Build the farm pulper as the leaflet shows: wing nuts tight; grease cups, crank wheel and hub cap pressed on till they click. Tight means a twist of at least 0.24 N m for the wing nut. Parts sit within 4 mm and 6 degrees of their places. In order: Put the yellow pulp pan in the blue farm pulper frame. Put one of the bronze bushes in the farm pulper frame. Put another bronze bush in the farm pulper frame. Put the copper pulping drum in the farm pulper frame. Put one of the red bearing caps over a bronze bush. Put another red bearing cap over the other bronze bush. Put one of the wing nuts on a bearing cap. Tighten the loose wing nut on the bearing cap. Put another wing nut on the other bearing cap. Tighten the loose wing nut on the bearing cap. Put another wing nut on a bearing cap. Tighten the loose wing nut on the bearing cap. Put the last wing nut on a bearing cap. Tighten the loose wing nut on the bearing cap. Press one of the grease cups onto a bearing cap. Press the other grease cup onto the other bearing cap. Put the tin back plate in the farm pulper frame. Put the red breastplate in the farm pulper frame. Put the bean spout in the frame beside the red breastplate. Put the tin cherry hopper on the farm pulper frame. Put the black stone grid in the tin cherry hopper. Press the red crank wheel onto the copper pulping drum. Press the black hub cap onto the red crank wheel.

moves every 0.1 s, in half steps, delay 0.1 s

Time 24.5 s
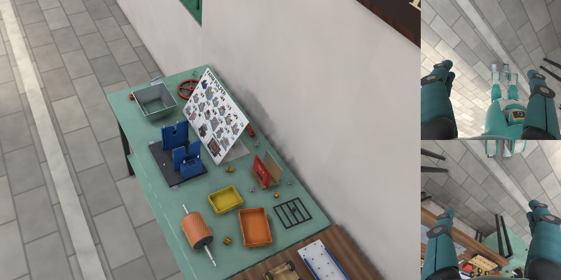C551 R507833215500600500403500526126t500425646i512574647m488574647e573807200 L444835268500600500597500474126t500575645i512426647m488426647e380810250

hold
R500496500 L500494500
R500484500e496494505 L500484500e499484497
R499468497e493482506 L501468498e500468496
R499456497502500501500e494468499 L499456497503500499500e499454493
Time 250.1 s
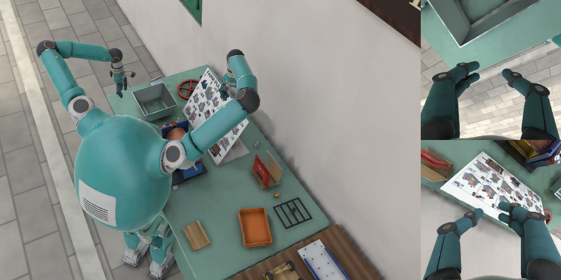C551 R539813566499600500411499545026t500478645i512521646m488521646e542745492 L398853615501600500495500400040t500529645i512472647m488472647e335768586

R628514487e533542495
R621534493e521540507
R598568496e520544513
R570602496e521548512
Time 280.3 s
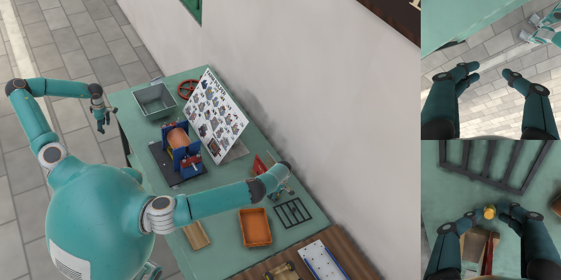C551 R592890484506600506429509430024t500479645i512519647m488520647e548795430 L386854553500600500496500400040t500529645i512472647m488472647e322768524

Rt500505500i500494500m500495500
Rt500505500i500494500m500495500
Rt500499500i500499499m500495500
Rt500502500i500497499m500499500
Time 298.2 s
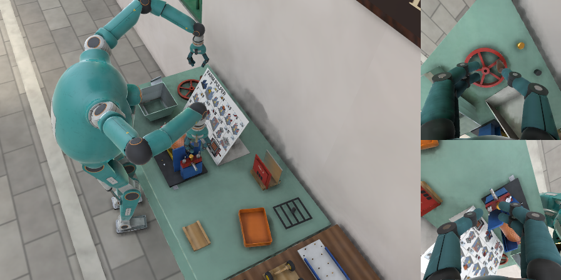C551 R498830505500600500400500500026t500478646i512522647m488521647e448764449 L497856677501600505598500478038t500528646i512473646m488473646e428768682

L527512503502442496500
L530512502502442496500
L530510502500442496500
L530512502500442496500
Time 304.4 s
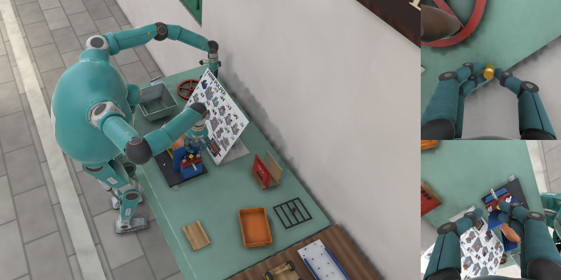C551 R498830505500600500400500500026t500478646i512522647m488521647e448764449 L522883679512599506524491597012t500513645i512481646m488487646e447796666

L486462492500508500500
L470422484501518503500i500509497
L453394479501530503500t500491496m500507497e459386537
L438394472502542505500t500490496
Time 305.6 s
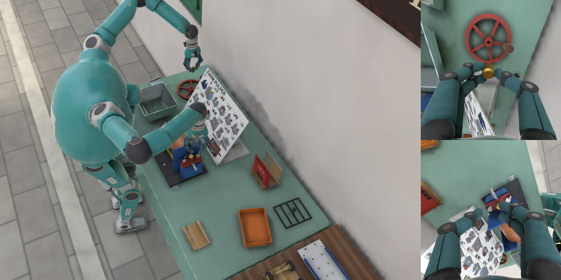C551 R498830505500600500400500500026t500478646i512522647m488521647e448764449 L490848655506600500589494545011t500513645i512482646m488488646e423758680

L472496402497558503500e520490474
L473500398497560503500
L473502398497558503500
L474500401497558503500
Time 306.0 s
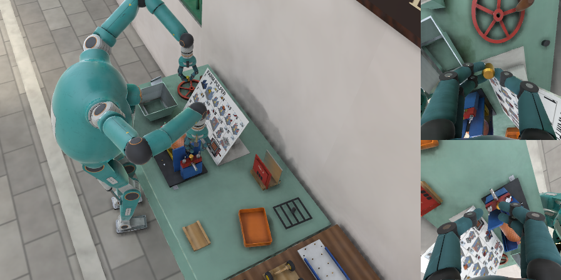C551 R498830505500600500400500500026t500478646i512522647m488521647e448764449 L483847634503600496600497502011t500513645i512482646m488488646e427755675

L475498403495558502500
L474496403495558502500t500491497i500510497
L472498397494558499500
L472500391494558499500e536502448
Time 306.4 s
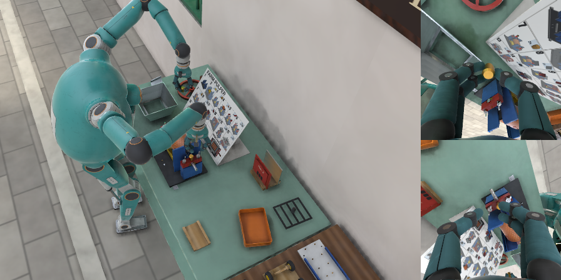C551 R498830505500600500400500500026t500478646i512522647m488521647e448764449 L477846612499600493591498460011t500513645i512482646m488488646e434755668

L471502384494558499500e541504437
L471500379494556499500e542508431
L468504380494550499500e540512426
L471506384493544497500
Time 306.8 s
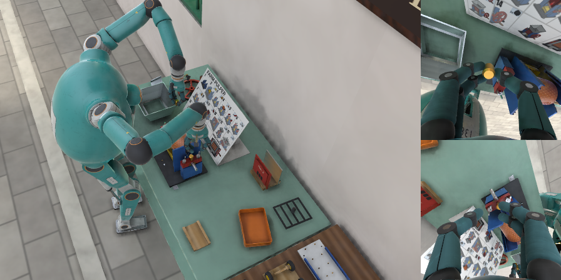C551 R498830505500600500400500500026t500478646i512522647m488521647e448765449 L470847588496599490566495425011t500513645i512482646m488488646e443757654

L477524409495530498500
L484536438496518498500
L492526468
hold
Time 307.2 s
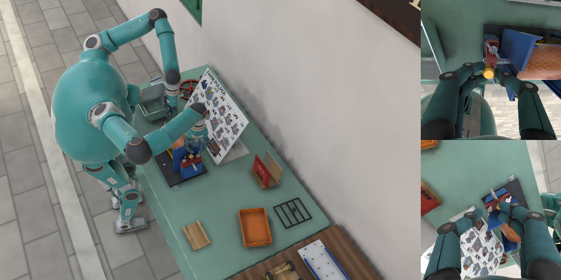C551 R498830505500600500400500500026t500478646i512522647m488521647e448764449 L465851568495599488546492412011t500513645i512482646m488488646e449761640

hold
hold
L495508496503500497500
L493514492509500495500
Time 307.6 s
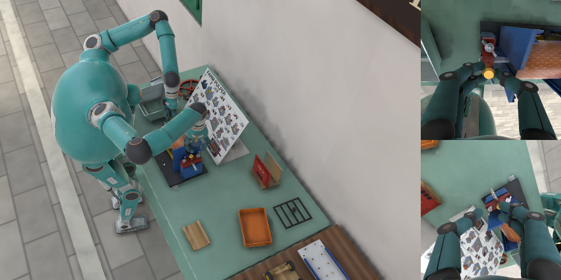C551 R498830505500600500400500500026t500478646i512522647m488521647e448764449 L465852567495599487545491411011t500513645i512482646m488488646e450761639

L494510493
hold
hold
hold
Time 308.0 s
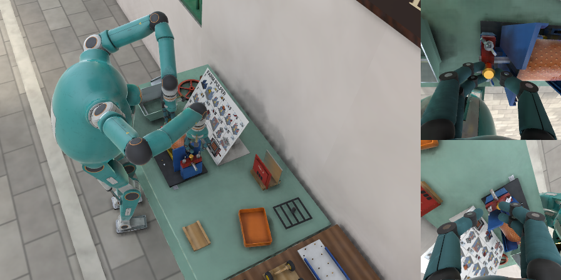C551 R498830504500600500400500500026t500478646i512522647m488521647e448764449 L464854565497600491545493411011t500513645i512482646m488488646e450761635

L500506500501500498500i500510496m500505498
L498514499
L498514499
L499510497
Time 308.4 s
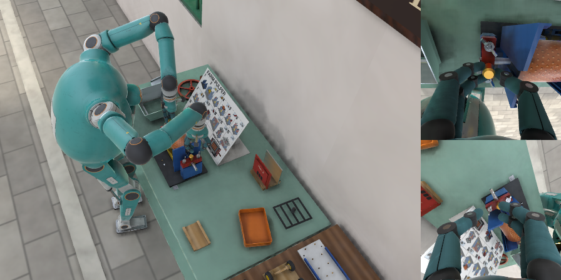C551 R498830505500600500400500500026t500478646i512522647m488521647e448764449 L464856565498600491545493411011t500513645i512482646m488488646e450761634

hold
hold
L498502499
hold
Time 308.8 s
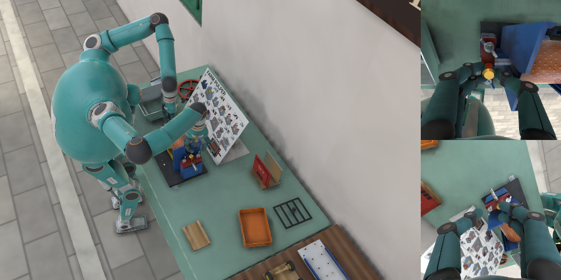C551 R498830505500600500400500500026t500478646i512522647m488521647e448764449 L464857565498600492545493411011t500513645i512482646m488488646e450762634

Lt500493497i500508498m500504499
Lt500498499i500503499m500501499
Lt500501500i500499500m500499500
Lt500502500i500498500m500498500
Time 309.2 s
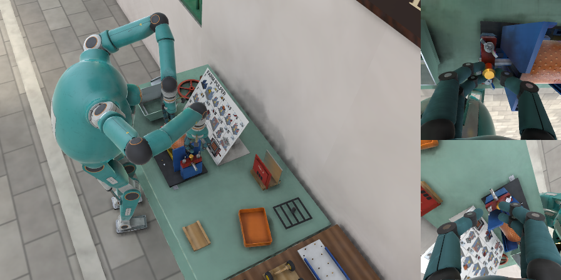C551 R498830505500600500400500500026t500478646i512522647m488521647e448764449 L464857565498600492545493411012t500514646i512482646m488488646e450761634

Lt500503500i500497500m500496500
Lt500504500i500496500m500495500
Lt500507500i500494500m500492501
Lt500505500i500496500m500490502
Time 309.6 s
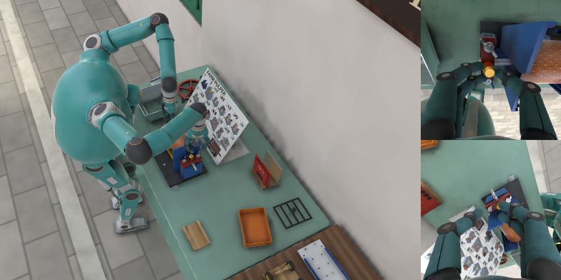C551 R498830505500600500400500500026t500478646i512522647m488521647e448764449 L464857565498600491545493411019t500518646i512478646m488486645e450762634

Li500499500m500490502
Lt500502500i500503500m500491502
Lm500496501
Li500503500m500501500
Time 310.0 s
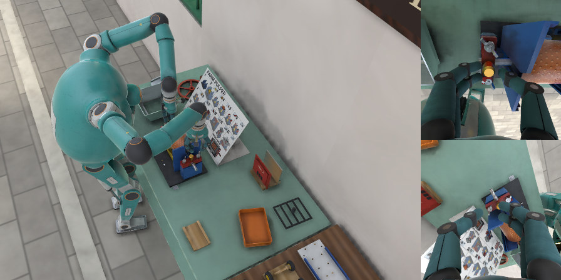C551 R498830505500600500400500500026t500478646i512522647m488521647e448764449 L463857565498600491545493411028t500521646i512477646m488476647e450762634

L501500498m500503500
Lt500502500
hold
L501498498
L499490497
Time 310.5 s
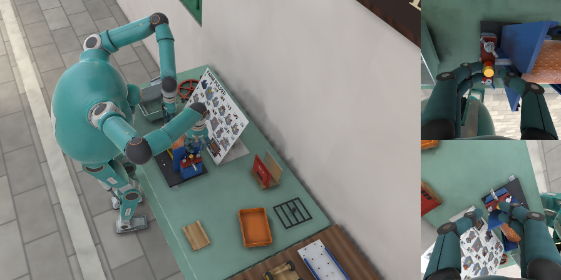C551 R498830505500600500400500500026t500478646i512522647m488521647e448764449 L464857565498600491545493411026t500521645i512478646m488478647e450762634

L499478497
L500472500
L499472506
L488482527t500499500
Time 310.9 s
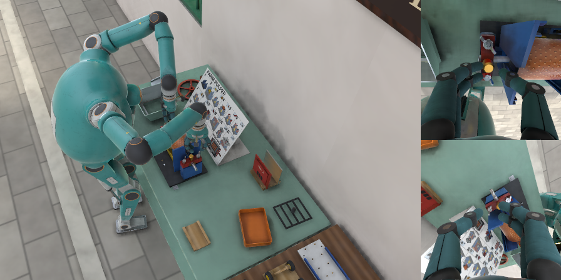C551 R498830505500600500400500500026t500478646i512522647m488521647e448764449 L463853565498600491545493411028t500523645i512479646m488478647e449760634

L482492545
L486506535
L496516514
L501520503
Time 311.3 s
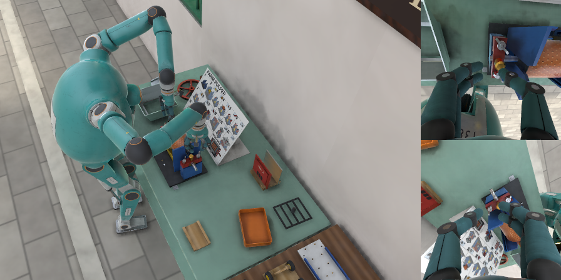C551 R498830505500600500400500500026t500478646i512522647m488521647e448764449 L461851572498600491545493411027t500522645i512479646m488478647e447757641

L502518501e503504493
L499520502
L497522503t500502501
L497522503t500503502
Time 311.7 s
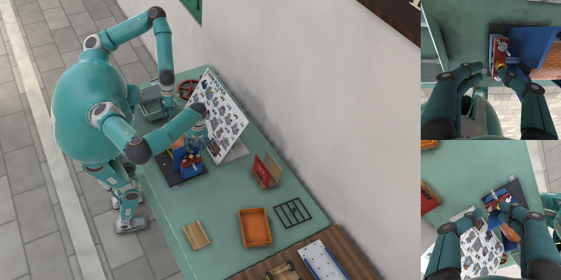C551 R497830505500600500400500500026t500478646i512522647m488521647e448764449 L461853571499600490545492411025t500520644i512479646m488478647e447758640

hold
Lt500504503
Lt500505504
Lt500506504
Lt500507504
L496518505
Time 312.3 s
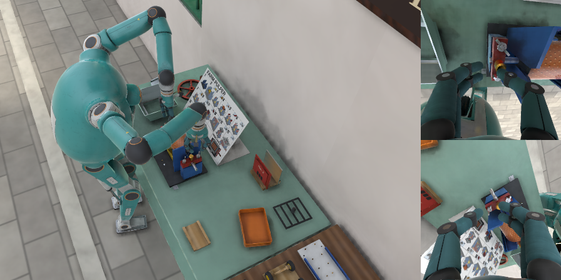C551 R497830505500600500400500500026t500478646i512522647m488521647e448764449 L461853571500599489545490411024t500519644i512479646m488478647e447758641

L497504503t500508504
L497484503
L498468499t500507503
L501454503t500500499
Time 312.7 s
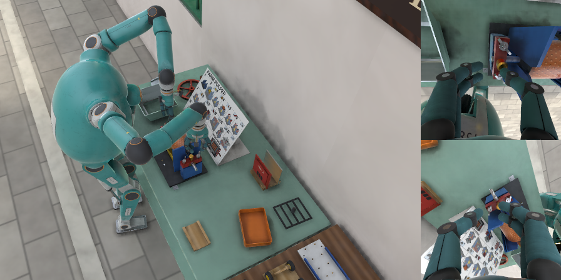C551 R498830505500600500400500500026t500478646i512522647m488521647e448764449 L461851572498600491545493411031t500526648i512479646m488478647e447757641

L499456530t500496498
L499466565
L496486601502500501500
L494506625503500499500e449496598
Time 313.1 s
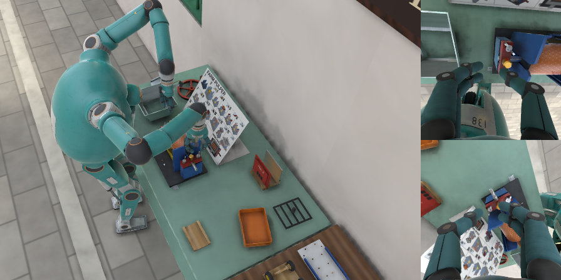C551 R498830505500600500400500500026t500478646i512522647m488521647e448764449 L461842581498600491545493411028t500523646i512479646m488478647e443753649

L492516635503500499500t500499499
L492516635504500500500
L492518635506500501500
L493520633e429520580
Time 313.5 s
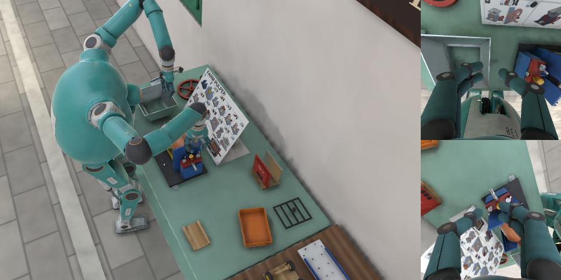C551 R498830505500600500400500500026t500478646i512522647m488521647e448764449 L460845610499600494545495411027t500522645i512479646m488478647e430754671

L492522635504500500500e421518574
L490522636505500498500
L489520631507500499500
L490522629
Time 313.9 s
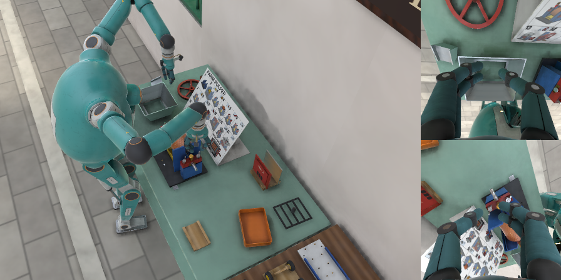C551 R498830505500600500400500500026t500478646i512522647m488521647e448764449 L458850639500600496545497411027t500522645i512479646m488478647e413759689

L494516626504500500500
L492512626504500500500e431518531
L490508614e443512520
L492506591503500499500
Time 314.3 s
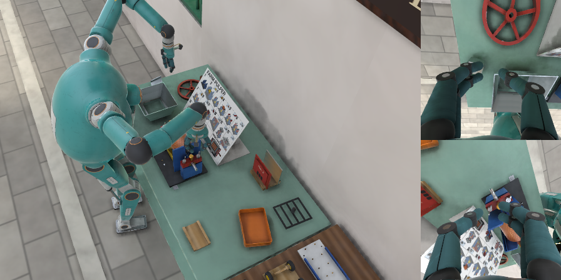C551 R498830505500600500400500500026t500478646i512522647m488521647e448764449 L457853667500600499545499411027t500522645i512479646m488478647e397765698

L497504551
L499502517
L502500501
hold
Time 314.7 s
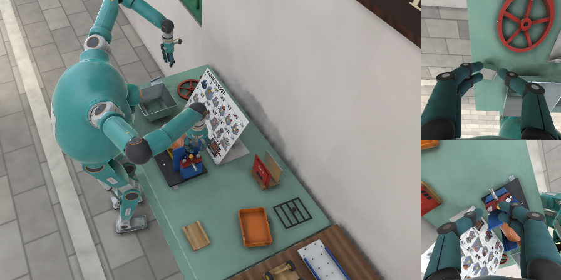C551 R498830505500600500400500500026t500478646i512522647m488521647e448764449 L456854676500600500545500411027t500522645i512479646m488478647e391767700

hold
hold
B500499500
B501496502
B501491504
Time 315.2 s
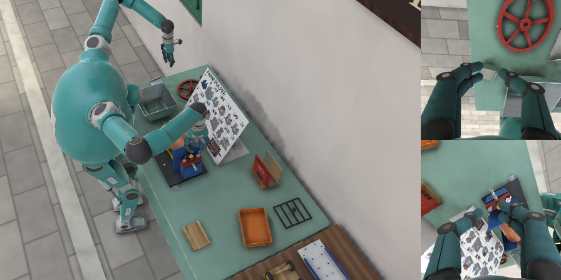C551 R498830505500600500400500500026t500478646i512522647m488521647e448764449 L456854676500600500545500411027t500522645i512479646m488478647e391767700

B502487506
B502482508
B503478509
B503474511
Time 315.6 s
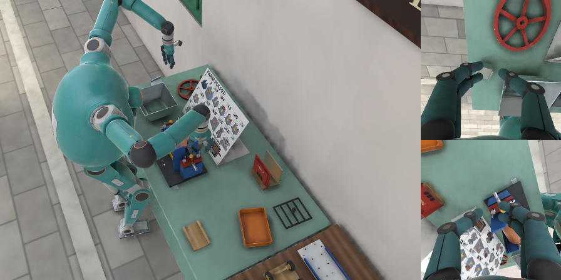C551 R501830501500600500400500498026t500478646i512522647m488521647e452764445 L456854672500600500547500412027t500522645i512479646m488478647e391767695

B503471513
B504469514
B505466515
B505464515
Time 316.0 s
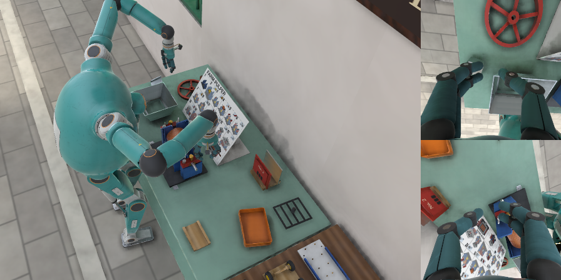C551 R509830494500600500400500494026t500478646i512522647m488521647e462764436 L457854662501600500550500414027t500522645i512479646m488478647e391767684

B505463516
B505463517
B505463517
B504463516
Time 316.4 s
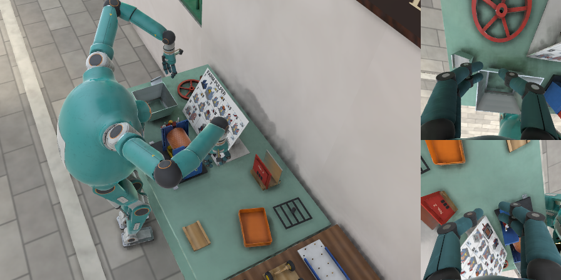C551 R519830485500600500401500489026t500478646i512522647m488521647e474764426 L459854651500600500555500416027t500522645i512479646m488478647e392767670

B504464516
B505465515
B505467514
B504470513
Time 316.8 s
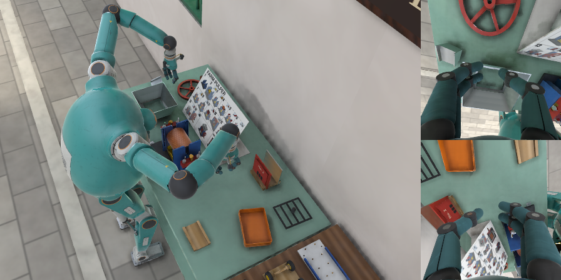C551 R529830477500600500401500484026t500478646i512522647m488521647e487764416 L461853640500600500558500419027t500522645i512479646m488478647e393767656

B503473512
B503477510
B502481509
B502485507
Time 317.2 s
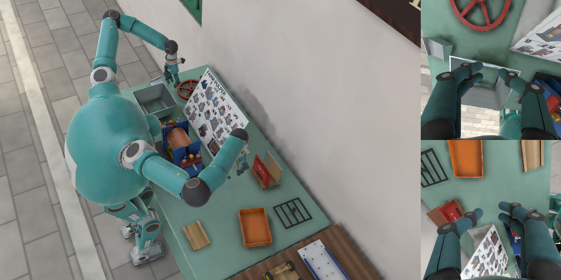C551 R536830472500600500402500481026t500478646i512522647m488521647e498764409 L463853632500600500561500421027t500522645i512479646m488478647e395767645

B501489505
B501494502
hold
hold
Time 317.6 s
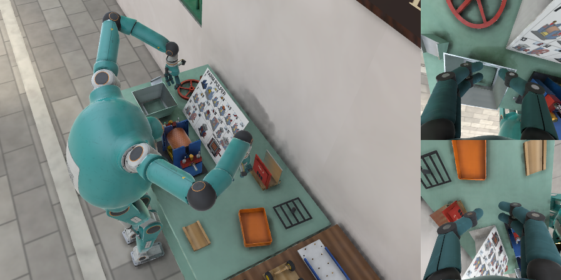C551 R539830470500600500402500480026t500478646i512522647m488521647e502764406 L464853630500600500562500422027t500522645i512479646m488478647e396767641

hold
hold
hold
R513506515500518500500t500495500i500505500m500505500
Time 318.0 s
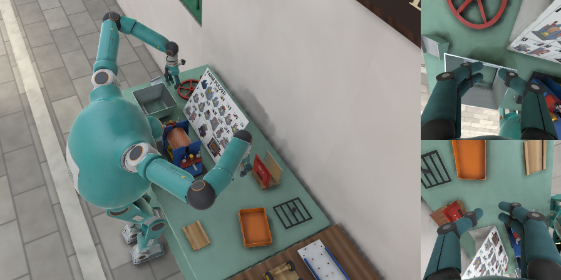C551 R539830471500600500402500480026t500478646i512522647m488521647e502764406 L464854630500600500562500422027t500522645i512479646m488478647e396767641

R526512529500538500500
R536514538500550500500i500504500
R540512538500554500500
R540512538500558500500
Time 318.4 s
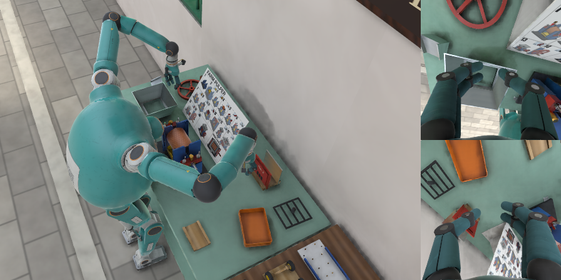C551 R545832477500600500400500508036t500473646i512526647m488525647e506763412 L464854630500600500562500422027t500522645i512479646m488478647e396767641

R536514536500558500500e526486549
R533514534500560500500
R534514533501560498500
R534514531501558498500
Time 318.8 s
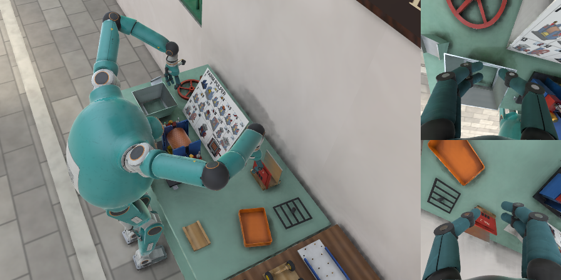C551 R553835484499600500414500550036t500473646i512526647m488526647e513760422 L464854630500600500562500422027t500522645i512479646m488478647e396767641

R533512528500558500500
R532510527500558500500e518496543
R532510527500558500500e514494541
R529506528501560498500e514496541
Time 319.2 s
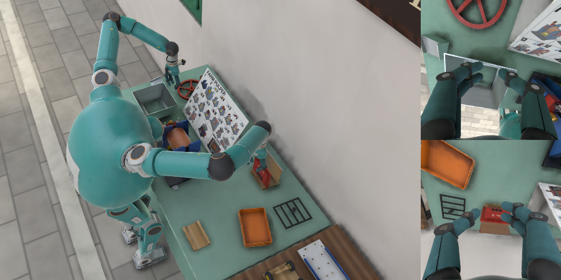C551 R560838490499600500443500582036t500473646i512526647m488526647e517760431 L464853630500600500562500422027t500522645i512479646m488478647e396767641

R528510526501560498500e514502537
R528510526500558500500e511500538
R527510523500558500500
R528512526500558500500
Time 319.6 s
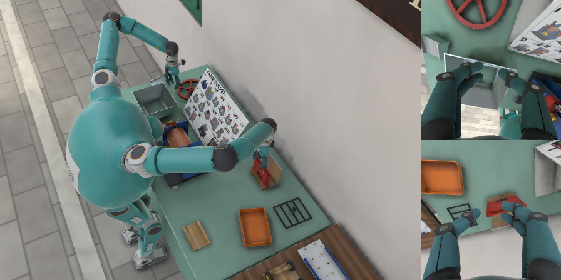C551 R566840496499600500484500599036t500473646i512526647m488526647e520760440 L464854630500600500562500422027t500522645i512479646m488478647e396767641

R528512530501558498500
R530514531500558500500
R533514530500558500500e510508551
R532512532500558500500
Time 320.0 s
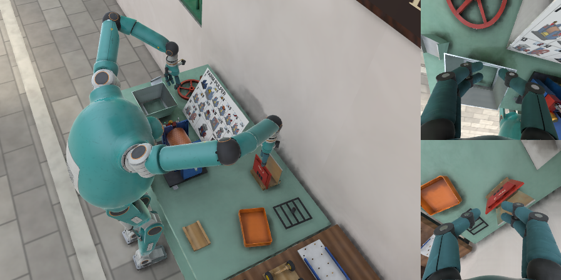C551 R573843502499600500527500596036t500473646i512526647m488526647e524762449 L464854630500600500562500422027t500522645i512479646m488478647e396767641

R531510534499560497500
R532512532501560498500e514532541
R535516533500558500500
R541520536500558500500
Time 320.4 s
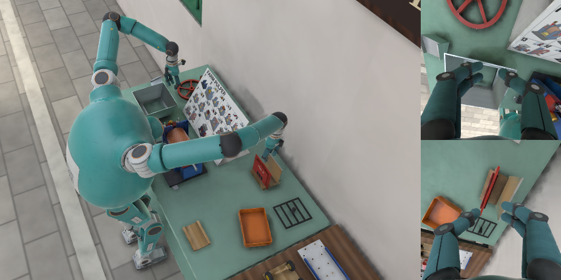C551 R580845509500600500566500575036t500473646i512526647m488526647e526766459 L464853630500600500562500422027t500522645i512479646m488478647e396767641

R542528539500554500500
R535538533501540498500
R524548524501524498500
R513534510
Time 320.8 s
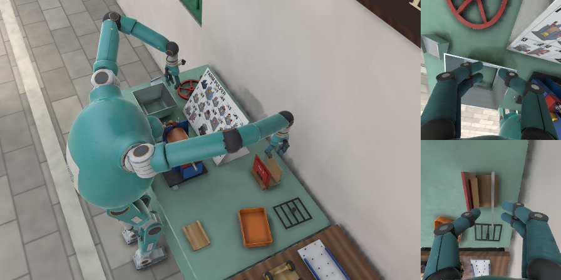C551 R588852516500600500588500548036t500473646i512526647m488526647e528777473 L464854630500600500562500422027t500522645i512479646m488478647e396766641

R505512502
hold
R499500502500500500500
hold
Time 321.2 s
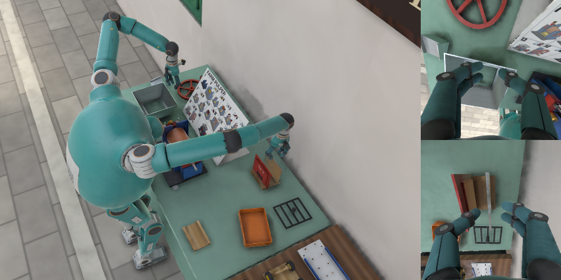C551 R589855517500600500589500546036t500473646i512526647m488526647e529781476 L464853630500600500562500422027t500522645i512479646m488478647e396766641

R500500500
R501504498
R502522495498502499500
R501540492
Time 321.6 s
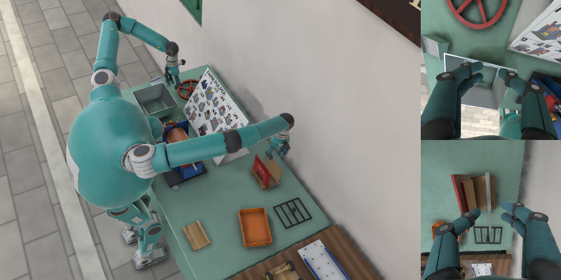C551 R589856517500600500589500546036t500473646i512526647m488526647e529782476 L464854630500600500562500422027t500522645i512479646m488478647e396766641

R500538496500502500500
R500526500
R498522499e501504503
R498524499
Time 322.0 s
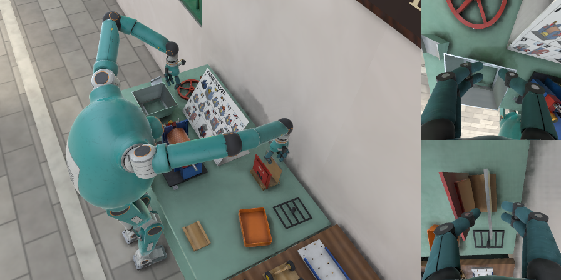C551 R589863516500600500589500545036t500473646i512526647m488526647e529786476 L464854630500600500562500422027t500522645i512479646m488478647e396766641

R498514499
R500504500
hold
hold
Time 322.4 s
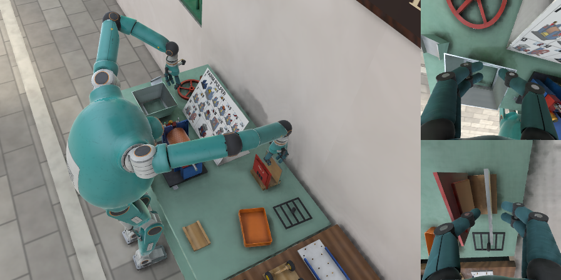C551 R589866516500600500589500545036t500473646i512526647m488526647e529786476 L464854630500600500562500422027t500522645i512479646m488478647e396767641

Rt500505500i500496500m500495500
Ri500495500
Rt500506500i500495500m500495500
Rt500506500i500495500m500495500
Rt500505500i500495500m500495500
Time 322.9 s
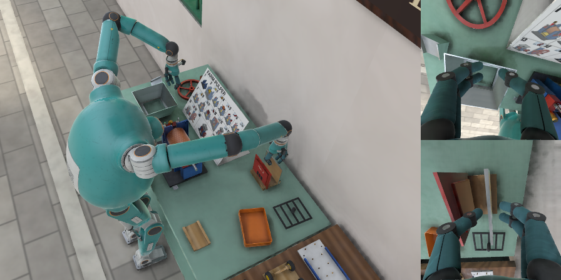C551 R589866516500600500589500545027t500477646i512522647m488522647e529786476 L464854630500600500562500422027t500522645i512479646m488478647e396767641

Rt500505500i500495500m500495500
Rt500505500i500495500m500495500
Rt500505500i500495500m500495500
Rt500505500i500495500m500495500
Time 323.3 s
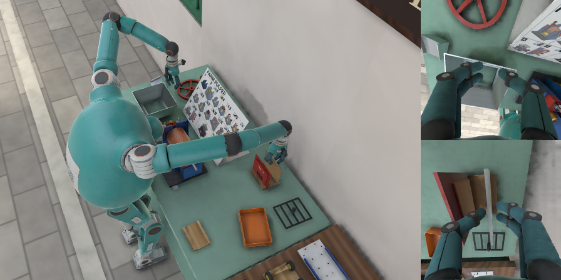C551 R589866516500600500589500545016t500483646i512517647m488516647e529786476 L464854630500600500562500422027t500522645i512479646m488478647e396767641

Rt500505500i500495500m500495500
Rt500505500i500495500m500494500
Rt500505500i500495500m500494500
Rt500505500i500495500m500494500
